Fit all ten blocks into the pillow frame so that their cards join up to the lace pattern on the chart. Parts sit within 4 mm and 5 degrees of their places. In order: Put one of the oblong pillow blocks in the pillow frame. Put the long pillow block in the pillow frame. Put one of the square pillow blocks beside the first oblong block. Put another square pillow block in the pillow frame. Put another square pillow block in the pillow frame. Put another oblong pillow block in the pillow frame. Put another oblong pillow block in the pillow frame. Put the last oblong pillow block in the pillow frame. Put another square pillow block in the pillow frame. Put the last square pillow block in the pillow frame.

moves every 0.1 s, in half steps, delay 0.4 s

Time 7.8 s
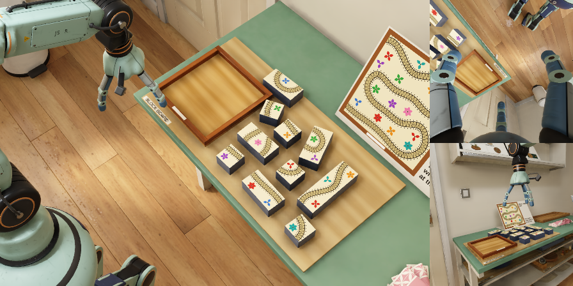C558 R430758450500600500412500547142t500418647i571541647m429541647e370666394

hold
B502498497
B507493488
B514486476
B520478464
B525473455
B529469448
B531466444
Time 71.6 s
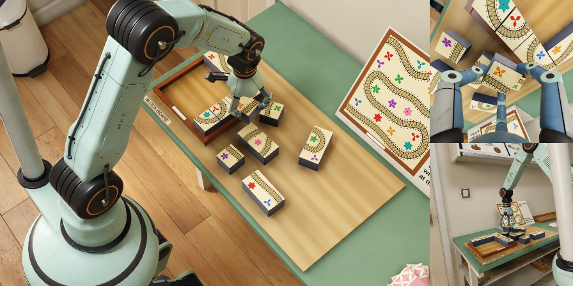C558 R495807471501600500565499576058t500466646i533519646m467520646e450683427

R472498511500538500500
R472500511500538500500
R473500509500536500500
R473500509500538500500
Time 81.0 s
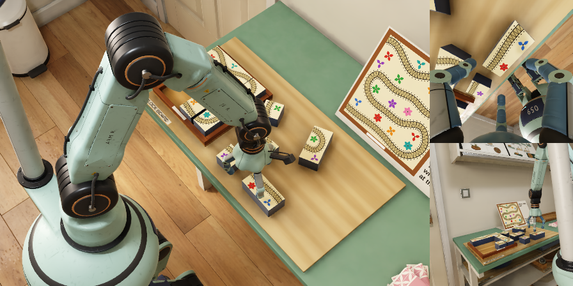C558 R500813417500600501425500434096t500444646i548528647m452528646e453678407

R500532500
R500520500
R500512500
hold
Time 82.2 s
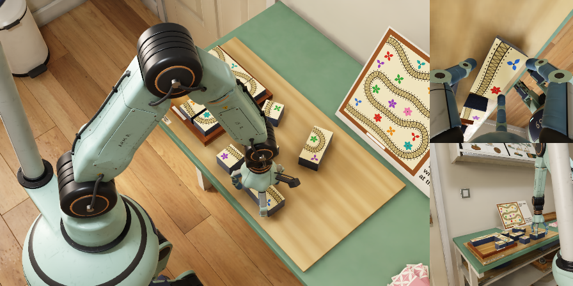C558 R502825414500600500420500440094t500445646i548528647m453527646e463685408

Ri495498500
Rt500505500i496498500m504498500
Rt500499500i496497500m504497500
Ri496497500m499500500
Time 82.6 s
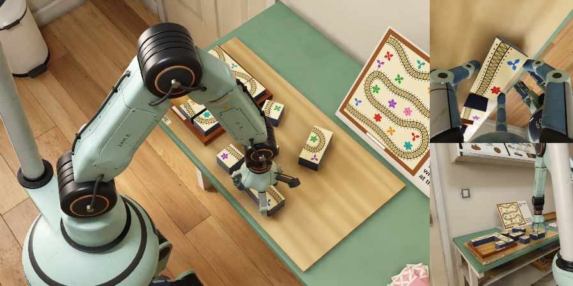C558 R502825414500600500420500440081t500452646i543525647m459524646e463685408

Rt500499500i496497500m499500500
Ri496497500
Ri496497500
Ri499499500m501499500
Rt500508499i493495498m509495499
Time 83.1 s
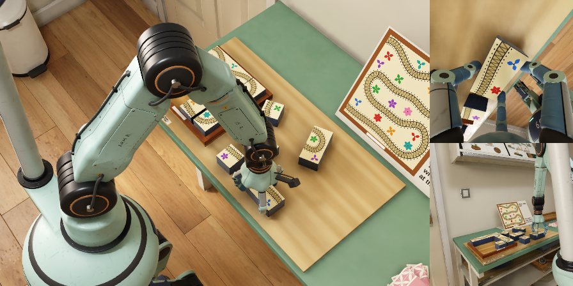C558 R502825414500600500420500440076t500452646i538522647m461523646e463685408

Rt500514498i486491496m517490497
Rt500518497i481488494m520488495
Ri485488495m514489496
Rt500522496i489487496m509488497
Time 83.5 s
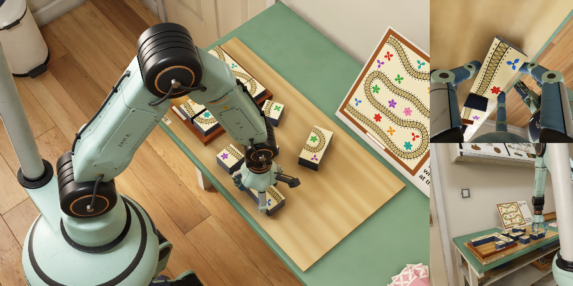C558 R502825414500600500420500440073t500452646i535521647m462522646e463685408

Rt500521496i495486497m503488498
Ri491489496m509490496
hold
R500498500
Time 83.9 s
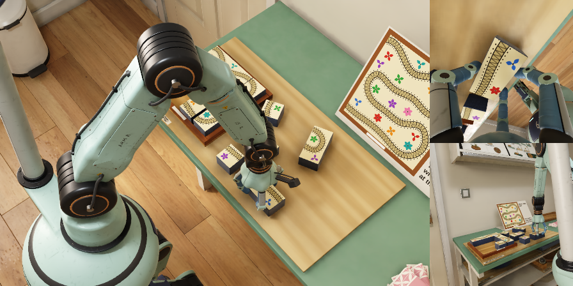C558 R502825414500600500420500440056t500453646i523519644m476519644e463685408

R500494500i493488496m506489497
R500486500
R500476500
R500466500
R498456499
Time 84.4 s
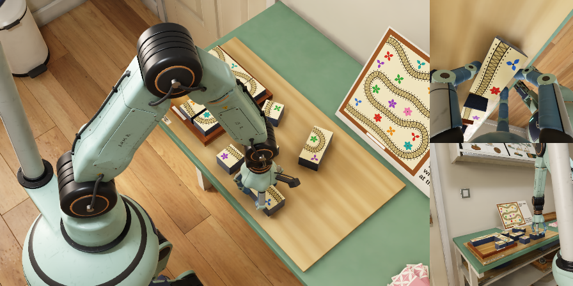C558 R502825414500600500420500440054t500453646i521520644m477520644e463685408

R498446499500498500500
R496444505500494500500
R495448513500488500500
R489466523500478500500
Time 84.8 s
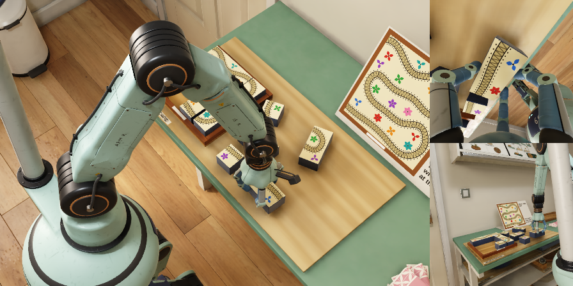C558 R502819414500600500420500440055t500453646i521520644m477520644e457680407

R481488533500468500500
R479498537500462500500
R478498539502460501500
R478500539502462501500
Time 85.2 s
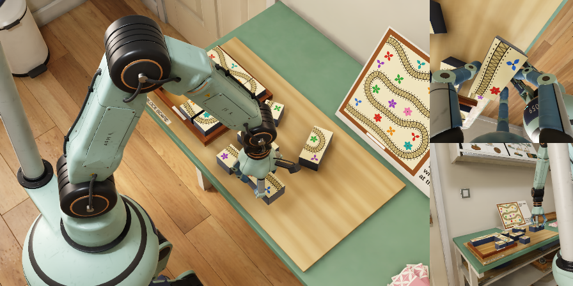C558 R501807415501600500424500435055t500453646i521520644m477520644e448675406

R477500538500462500500
R477500536500462500500
R477500536502462501500
R477502538502462501500
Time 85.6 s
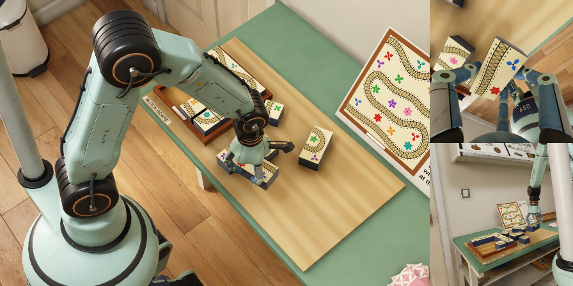C558 R496806423500600500446500416055t500453646i521520644m477520644e445675408

R477500538500462500500
R477500536500464500500
R477500538502462501500
R477500536501462503500
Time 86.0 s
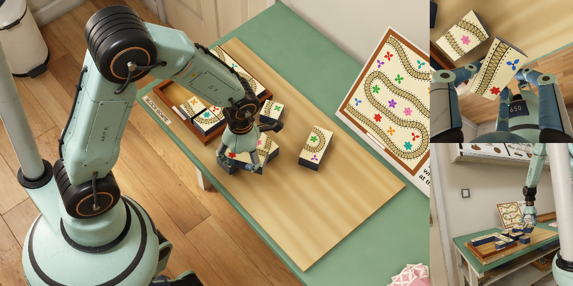C558 R491807432501600500472500404055t500453646i521520644m477520644e443674410

R477500536502462501500
R479500537502464501500
R477498538500462500500
R477498538500462500500
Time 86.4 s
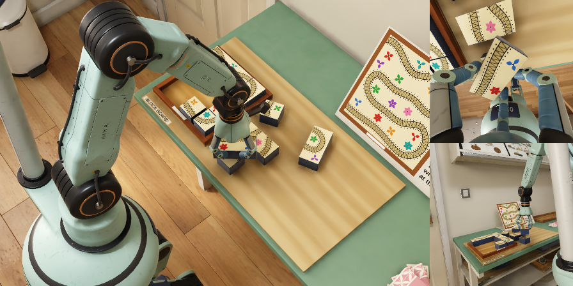C558 R486807440500600500501500400055t500453646i521520644m477520644e442674413

R477500538502462501500
R477500536502462501500
R477500536500462500500
R478500539500464500500
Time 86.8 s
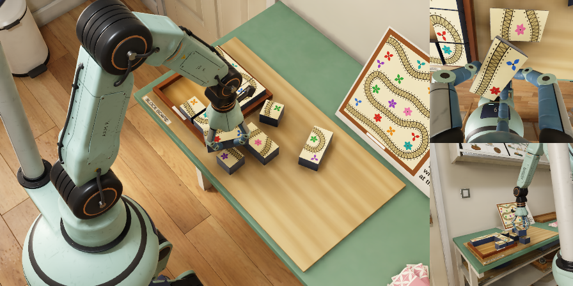C558 R482807447500600500526500403055t500453646i521520644m477520644e440674415

R478500539501462503500
R478500539501462503500
R477500538502462501500
R477500536502462501500
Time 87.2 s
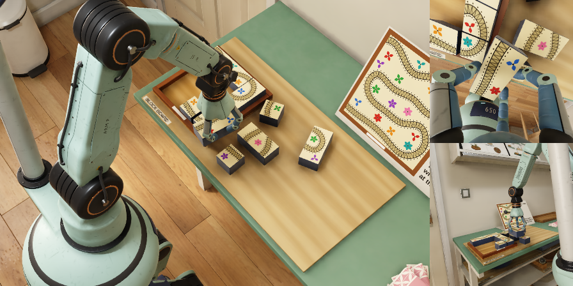C558 R476807455500600500553500415055t500453646i521520644m477520644e439675417

R477500536500462500500
R477500538500462500500
R477498538502462501500
R477498536502462501500
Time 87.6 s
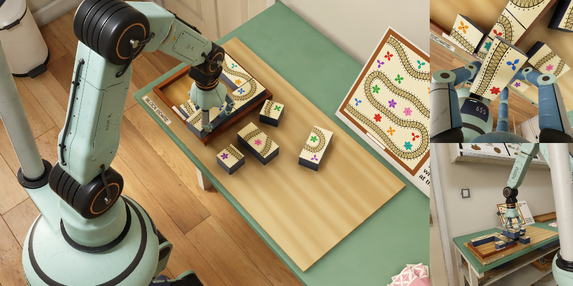C558 R471807465499600501577501437055t500453646i521520644m477520644e438676422

R477500536500462500500
R477500538499462502500
R477500538501462503500
R478500539502462501500
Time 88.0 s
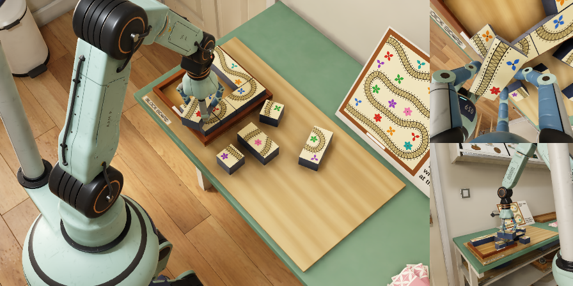C558 R466807473499600501592501462055t500453646i521520644m477520644e437677425

R477500536500462500500
R478500539500462500500
R478500539502464501500
R478502539502464501500
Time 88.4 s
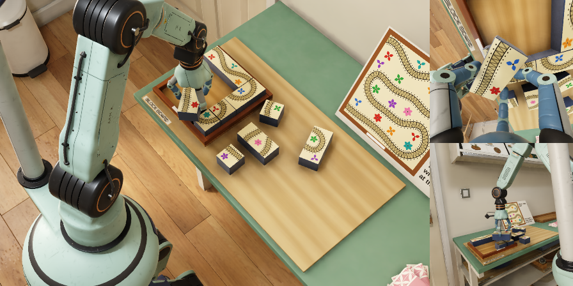C558 R460807481499600500599501490055t500453646i521520644m477520644e436679430

R477500536501462503500
R477500536499462502500
R478500539500462500500
R478500539502462501500
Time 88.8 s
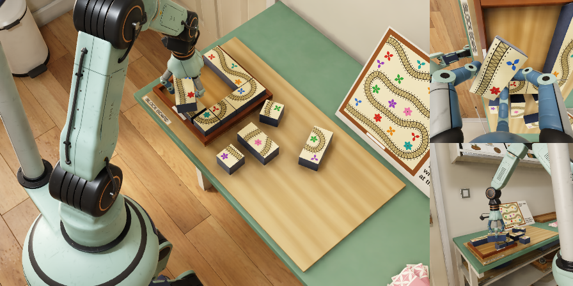C558 R456807489499600500598501519055t500453646i521520644m477520644e435681434

R478504534502464501500
R483520526500472500500
R489536517500482500500
R494542510
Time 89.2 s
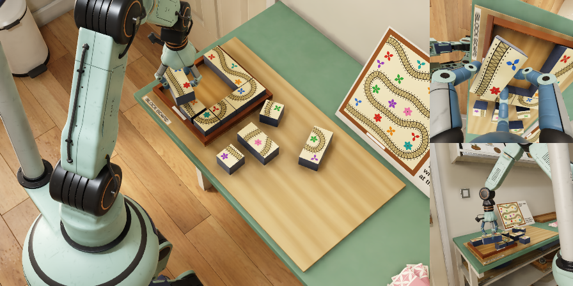C558 R451807498498600499589502546055t500453646i521520644m477520644e434683439

R499536502
R501526498
R501518498
hold
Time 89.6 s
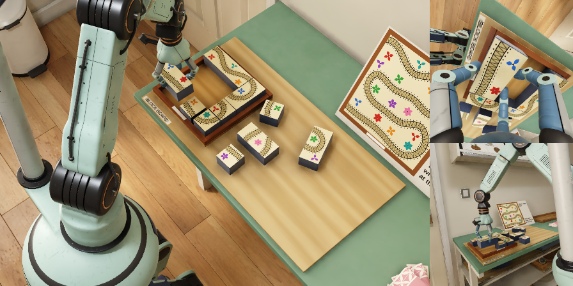C558 R447812503498600499578502562055t500453646i521520644m477520644e434688445

hold
R500500500500498500500
hold
hold
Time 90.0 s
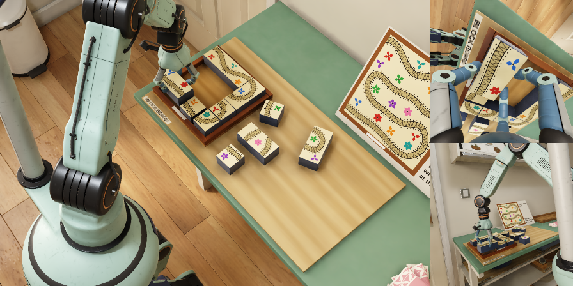C558 R447818503498600499578502562055t500453646i521520644m477520644e435690447

hold
R501500498
R501500496
R502500494
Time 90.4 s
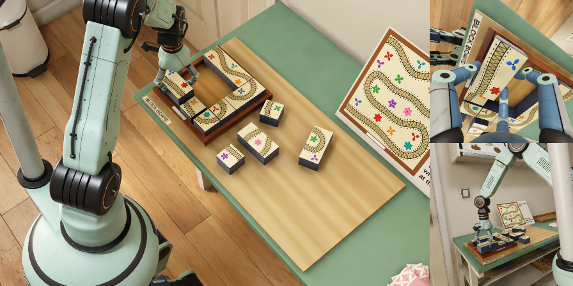C558 R447818503498600499578502563055t500453646i521520644m477520644e435690447

R503500493
R503500493
R502500494
R504500495
R504500495
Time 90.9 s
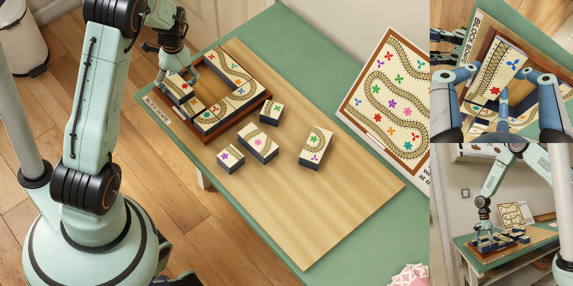C558 R448818502498600499578502563055t500453646i521520644m477520644e435689447

R504500495
R504500495
hold
hold
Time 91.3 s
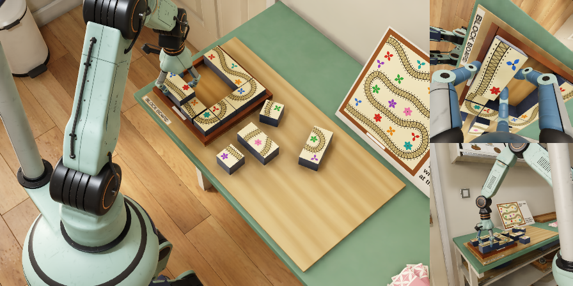C558 R448818501498600499578502563055t500453646i521520644m477520644e435689446

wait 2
R500500500498502499500
hold
R497502501
R497504501499500502500
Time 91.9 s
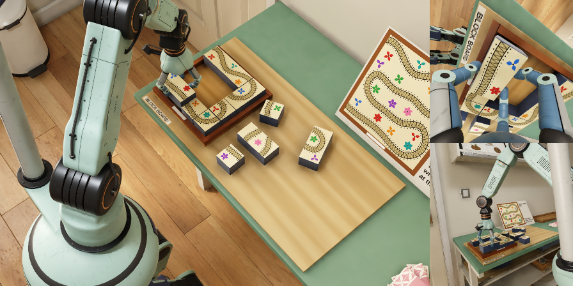C558 R449818500498600499578502563055t500453646i521520644m477520644e435689446

R500508500
R500508500
R500510500
R500510500
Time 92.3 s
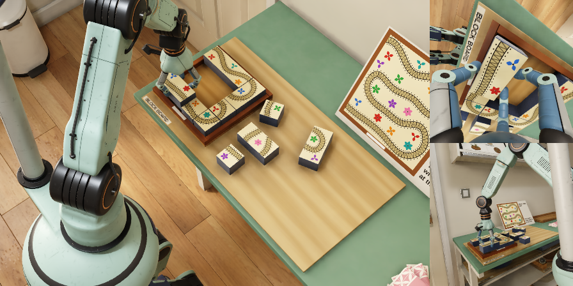C558 R449818500498600498578503562055t500453646i521520644m477520644e435690447

R500510500
R500508500
R501508498
R501508498
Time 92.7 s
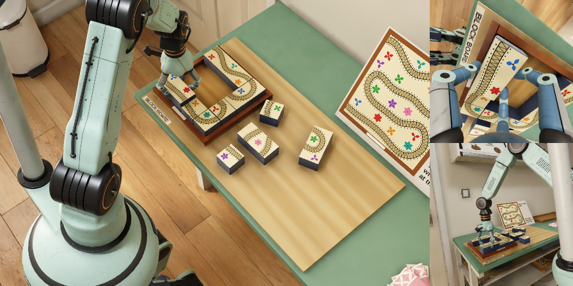C558 R449820500498600498578503562055t500453646i521520644m477520644e436691448

R500506500
R498504499
R496502499
hold
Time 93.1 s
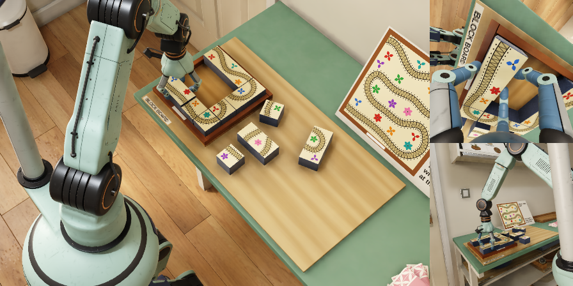C558 R449822500498600498578503562055t500453646i521520644m477520644e436692449

R498500499
hold
R498502499
hold
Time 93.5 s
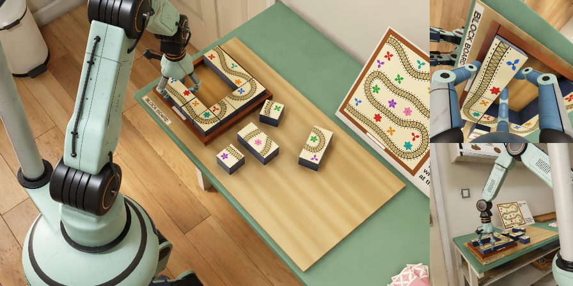C558 R448823500498600498578503562055t500454646i521520644m477520644e436692449

hold
Rt500515498i493492497m506493498
Rt500505499i498497499m502497499
Rt500499500i501500500m499500500
Rt500496500i503501500m497501500
Rt500495500i505502500m495502500
Rt500486500i523509502m478509502
Rt500490500i528511501m474510501
Rt500497500i522505501m480505501
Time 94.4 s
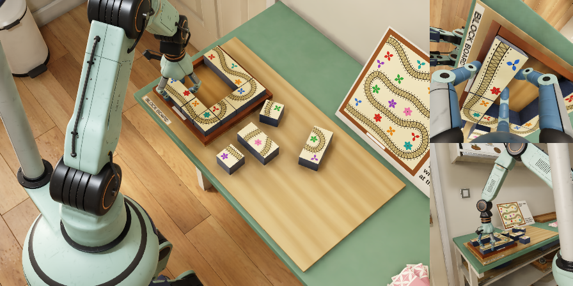C558 R448823500498600498578503562058t500452646i522522644m477522644e436692449

Rt500505500i509500500m492500500
Rt500505500i501497501m499497501
hold
hold
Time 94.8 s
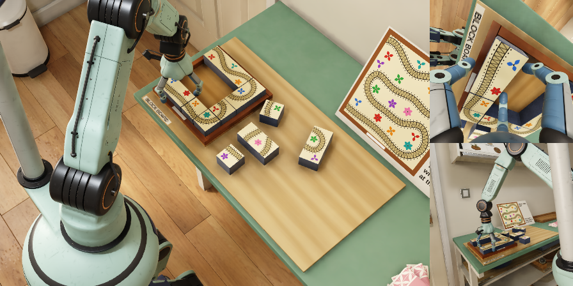C558 R448823500498600498578503562097t500441646i546530646m454530646e436692449

R500496500
R500490500
R500480500
R503470499
R503462497
